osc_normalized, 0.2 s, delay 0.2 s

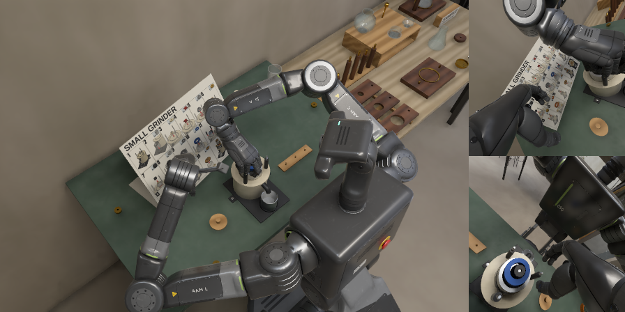R 365 44 1000, 0 0 -100, -99 -17 0, 40, tips 15 20 125, 24 75 126, 7 75 125, -10 40 65, -22 39 58. L 409 222 1052, 0 0 -100, -86 50 0, 68, tips 15 -5 124, 24 -88 125, 6 -88 125, -10 -40 66, -21 -39 60. Base. Camera -160 529 2078, 44 -37 -82, -65 -76 -1

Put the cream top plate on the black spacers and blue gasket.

[0.012, -0.027, 0.001, 0.003, 0.003, 0.218, -0.45, 0.000, 0.000, 0.000, 0.000, 0.000, 0.000, 0.000, 0.000, 0.000, 0.000, 0.000, 0.000, 0.000, 0.000, 0.000, 0.000, 0.000, 0.000, 0.000, 0.000, 0.000, -0.42, 0.000, 0.000, 0.000, 0.000, 0.000, 0.000, 0.000, 0.000, 0.000, 0.000, 0.000, 0.000, 0.000, 0.000, 0.000, 0.000, 0.000, 0.000]
